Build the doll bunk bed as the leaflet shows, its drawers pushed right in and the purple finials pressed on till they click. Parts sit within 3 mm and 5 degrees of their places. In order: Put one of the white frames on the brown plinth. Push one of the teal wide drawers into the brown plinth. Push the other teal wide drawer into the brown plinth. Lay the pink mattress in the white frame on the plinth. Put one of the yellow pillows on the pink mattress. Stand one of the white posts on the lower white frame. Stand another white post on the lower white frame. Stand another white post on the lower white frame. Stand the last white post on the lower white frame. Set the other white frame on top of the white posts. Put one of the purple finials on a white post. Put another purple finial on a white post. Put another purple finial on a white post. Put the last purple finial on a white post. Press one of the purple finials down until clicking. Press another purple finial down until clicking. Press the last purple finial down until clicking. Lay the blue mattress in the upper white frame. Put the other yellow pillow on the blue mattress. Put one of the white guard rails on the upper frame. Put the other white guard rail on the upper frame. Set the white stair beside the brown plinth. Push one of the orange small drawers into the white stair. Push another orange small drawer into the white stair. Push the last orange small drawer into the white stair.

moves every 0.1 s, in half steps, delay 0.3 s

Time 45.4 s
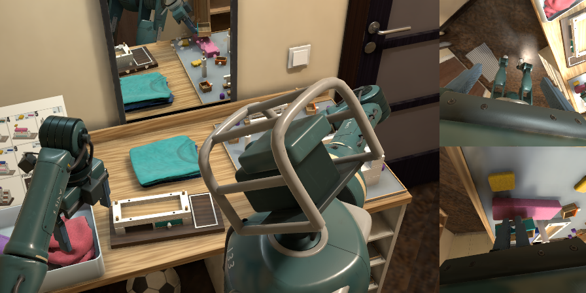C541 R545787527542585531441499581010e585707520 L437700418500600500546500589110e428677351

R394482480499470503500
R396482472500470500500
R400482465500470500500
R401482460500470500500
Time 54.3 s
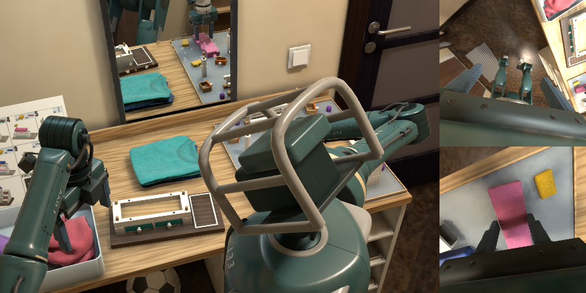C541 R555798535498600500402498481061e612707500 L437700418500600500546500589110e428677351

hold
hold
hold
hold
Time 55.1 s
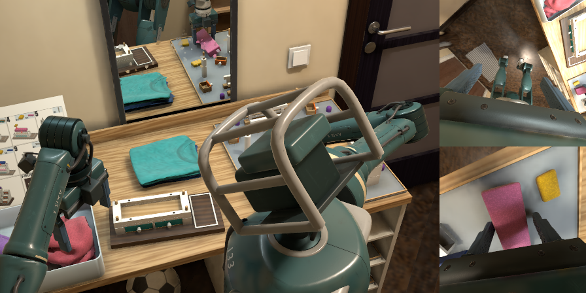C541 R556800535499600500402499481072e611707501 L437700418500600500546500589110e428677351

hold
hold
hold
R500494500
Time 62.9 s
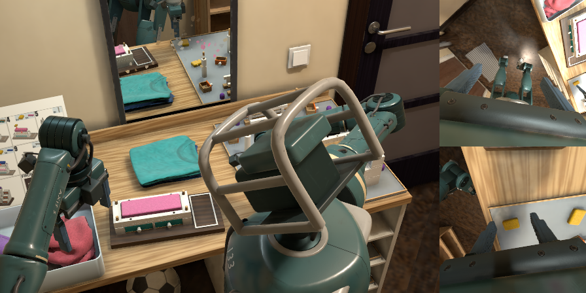C541 R535789520500600501461499592064e605708507 L437700418501600500546500589110e428677351

R503522501
hold
R500500500
hold
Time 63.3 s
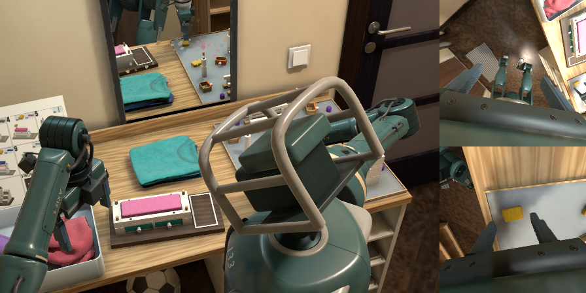C541 R541795520500600501459499591064e607707505 L437700418500600500546500589110e428677351

hold
hold
R500514500500500500496
R498528501
R498532501
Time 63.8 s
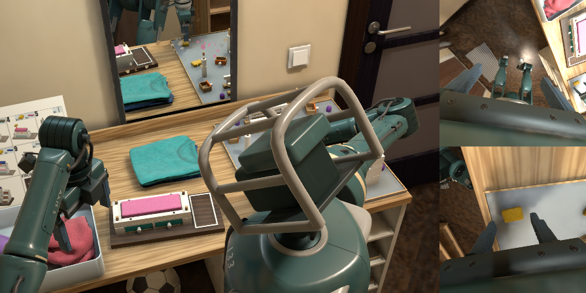C541 R541795520500600501459499591064e607707505 L437700418500600500546500589110e428677351

R500526500
R502522499
R500520500
hold
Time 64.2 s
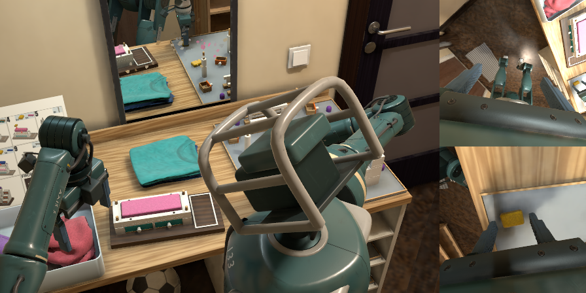C541 R541801521500600501459499591060e604707508 L437700418500600500546500589110e428677351

R500504500
hold
hold
R500500500500500500472
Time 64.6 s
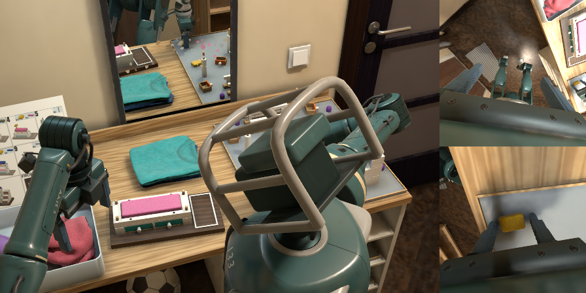C541 R541804521500600501459499591060e603707509 L437700418500600500546500589110e428677351

hold
hold
hold
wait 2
R500488500
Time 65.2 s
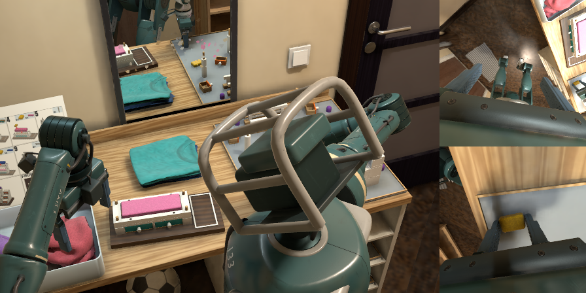C541 R541804521500600501459499591044e603707509 L437700418500600500546500589110e428677351

R500470500
R502458499e521502481
R500454500e525504479
R500466500e517502486
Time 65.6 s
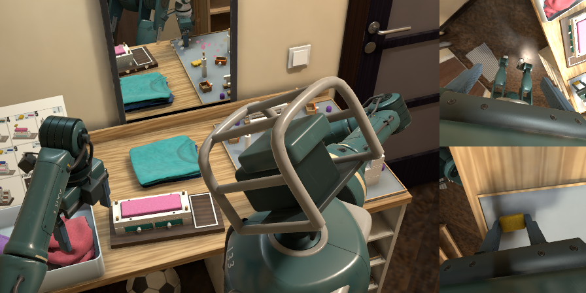C541 R541803521500600501459499591043e603707508 L437700418500600500546500589110e428677351

R498484501e506502494
hold
R500500500
hold
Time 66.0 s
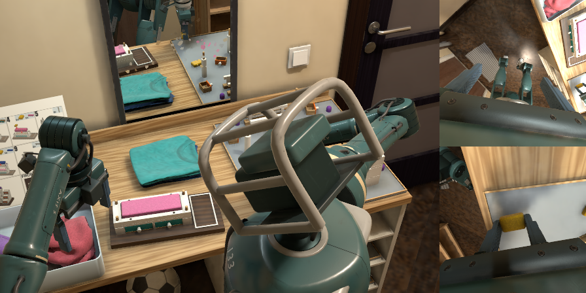C541 R541794521500600501459499591043e607707505 L437700418500600500546500589110e428678351

R485496497
R456490495500502500500
R428484495500504500500
R408480493500506500500
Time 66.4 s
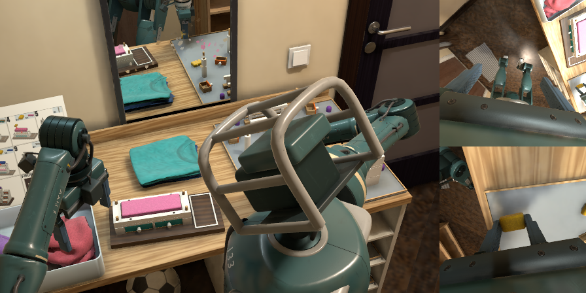C541 R541794520500600501459499591043e607707505 L437700418500600500546500589110e428677351

R396476491500508500500
R395474489500508500500
R392474488501506502500
R393474490501506502500
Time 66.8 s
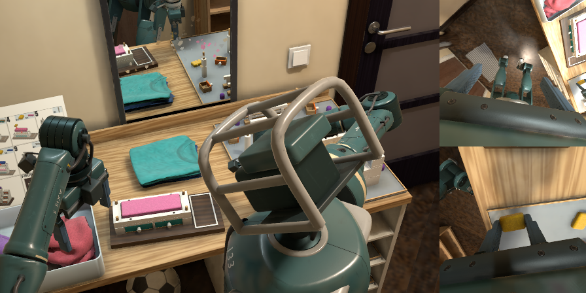C541 R524790519500600501462499593043e591707517 L437700418500600500546500589110e428677351

R392474488500508500500
R389474487500508500500e390484521 Le500502500
R392474488500506500500e390480512
R393474490501506502500
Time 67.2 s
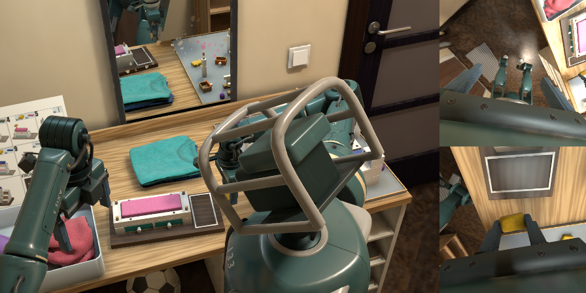C541 R504785517500600501466499594043e575706523 L437700418500600500546500589110e428677351

R393474490501508502500
R393474490498508501500
R392474488498506501500
R394476487501506502500
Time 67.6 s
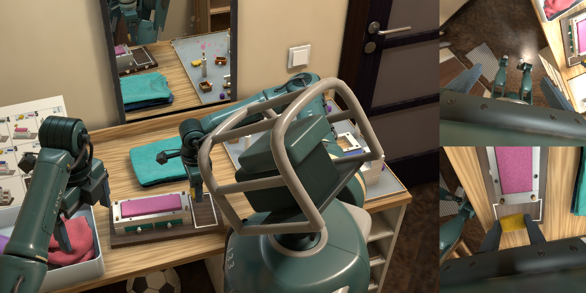C541 R478779514500600501472499596043e546702526 L437700418500600500546500589110e428678351

R394480487501506502500
R397488490501508502500
R413508492501506502500
R438534496501504502500
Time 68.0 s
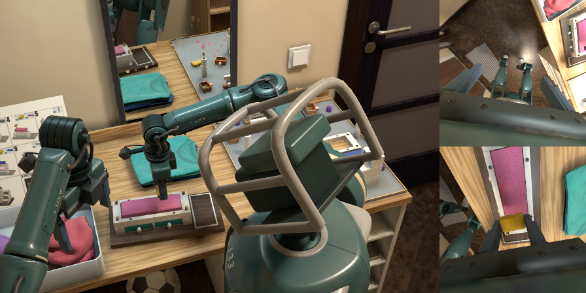C541 R454774511500600501478499597043e524701521 L437700418500600500546500589110e428678351

R467548498
R488544500501502502500
R498528501
R501512502
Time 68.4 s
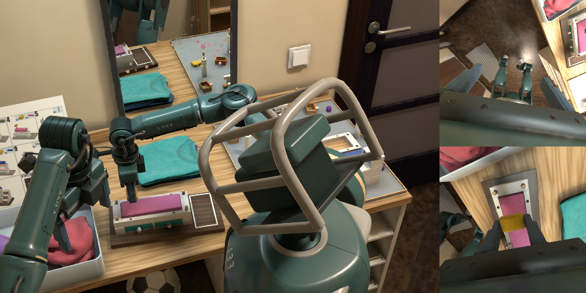C541 R439776510500600501481499598043e512704515 L437700418500600500546500589110e428678351

hold
hold
hold
R500508500499500498500
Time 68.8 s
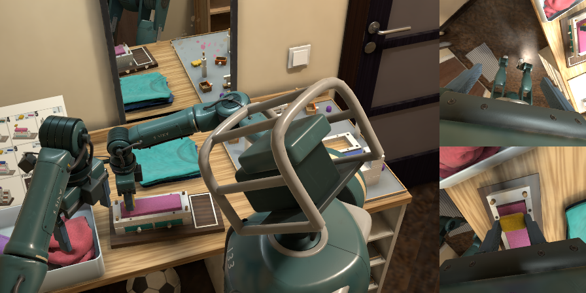C541 R437782510500600501482499598043e510707513 L437700418500600500546500589110e428678351

R501516502
R501520502e491504496
R501516502
R500508500
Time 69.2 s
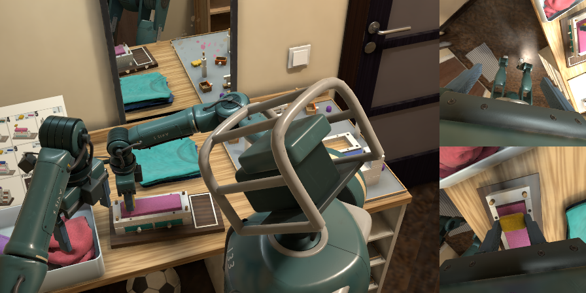C541 R437783510500600501482500598043e510707513 L437700418500600500546500589110e428678351

hold
R500502500
hold
R500502500502500499514
R500502500502500499509
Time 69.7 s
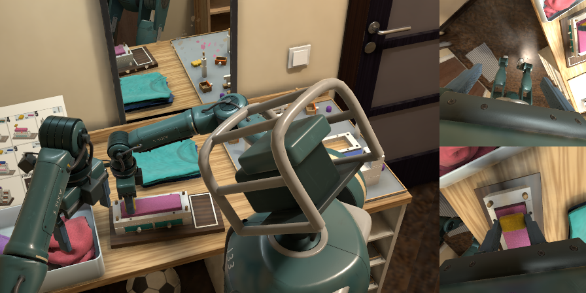C541 R437786510500600501482499598043e509708513 L437700418500600500546500589110e428678351

R500500500500500500500
hold
R500496500
R503476501
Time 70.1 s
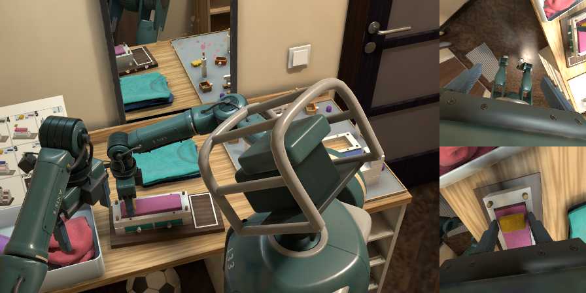C541 R437786510501600501482499598052e509708513 L437700418500600500546500589110e428678351

R512458505500504500500
R542456517500510500500
R576468528500516500500
R595480538500520500500
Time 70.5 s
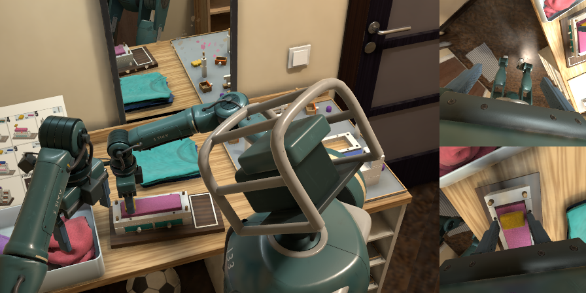C541 R438781510500600501483499599052e511706514 L437700418501600500546500589110e428678351

R602488541499520498500
R604490542499520498500
R604490542500520500500
R603490540500520500500
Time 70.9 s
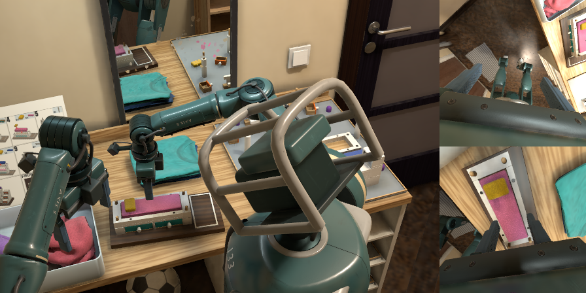C541 R457776518500600501497499600052e529702523 L437700418501600500546500589110e428678351

R603490540499520498500
R602490541499520498500
R603490540499520498500
R602490541500520500500
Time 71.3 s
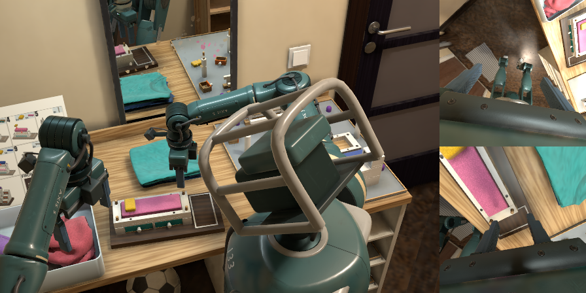C541 R479774526500600501512499599052e553702526 L437700418501600500546500589110e428678351

R603490540500520500500
R603492540499520498500
R603492540499520498500
R602490541500520500500
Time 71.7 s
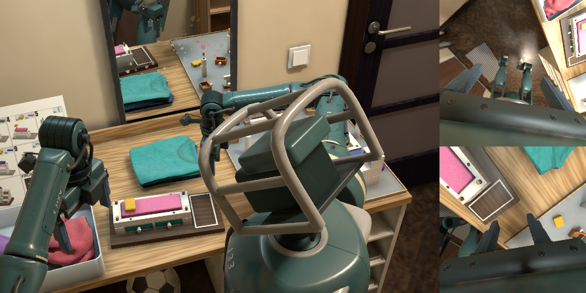C541 R498772534500600501525499597052e569703525 L437700418501600500546500589110e428678351

R603488543500522500500
R603490540499522498500e567520457
R602492538501520497500e560520459
R604492537502520499500e552518459
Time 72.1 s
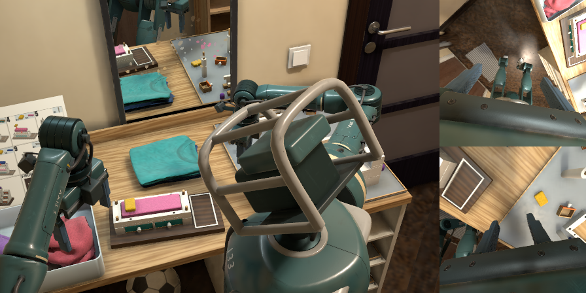C541 R523770544500600501541499591052e593707516 L437700418501600500546500589110e428678351

R607490538499520498500e548516459
R603490540500520500500e540518461
R601494539500520500500
R595502538500520500500
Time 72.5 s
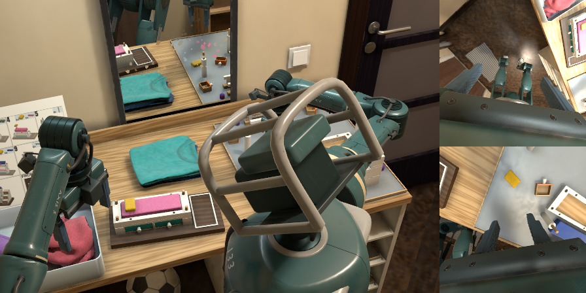C541 R543768551501600501553499585052e603710509 L437700418501600500546500589110e428678351

R585510532501518497500
R553524520501510497500
R519532510502504499500
R504522502
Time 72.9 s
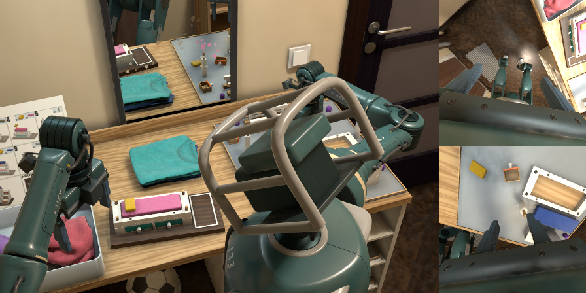C541 R566768560501600500566500575052e611713500 L437700418500600500546500589110e428677351

R500508500
hold
hold
hold
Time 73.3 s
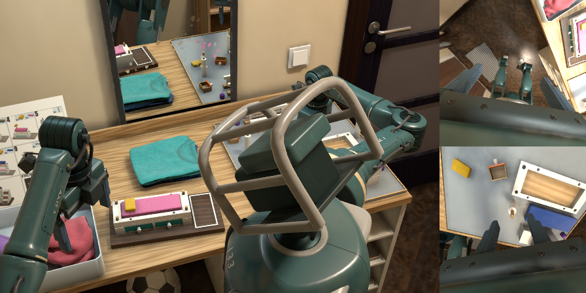C541 R569772562501600501567499574052e611713500 L437700418500600500546500589110e428677351

hold
R498520501500500500484e498506501
R498542501e494510506
R498554501
R498554501
R500550500
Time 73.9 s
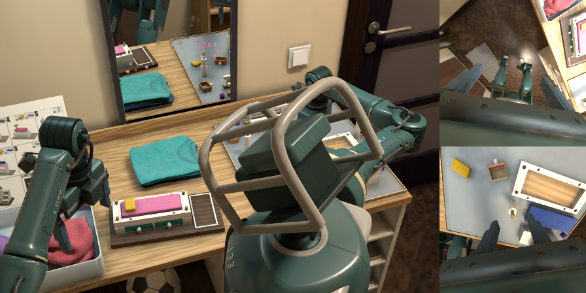C541 R569774561501600501567499574052e611713500 L437700418500600500546500589110e428677351

R500544500
R500536500
R500528500
R500516500
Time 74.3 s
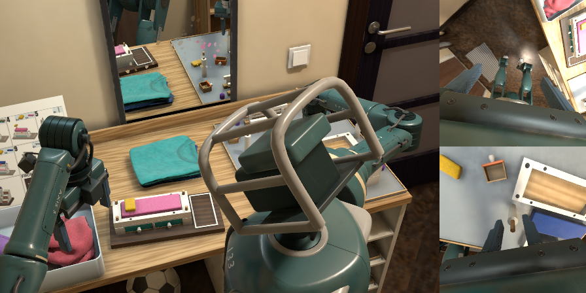C541 R568786562501600501567499574036e610714501 L437700418500600500546500589110e428677351

Re498508501
hold
hold
R500500500500500500473
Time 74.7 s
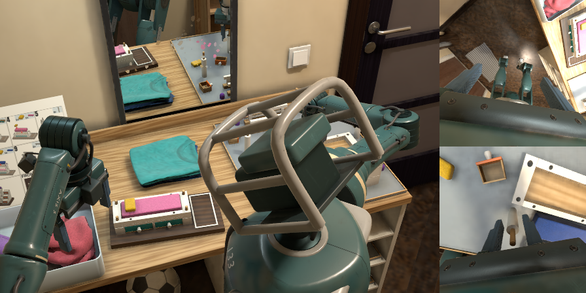C541 R568791562501600501567499574036e609714502 L437700418500600500546500589110e428677351

hold
hold
hold
hold
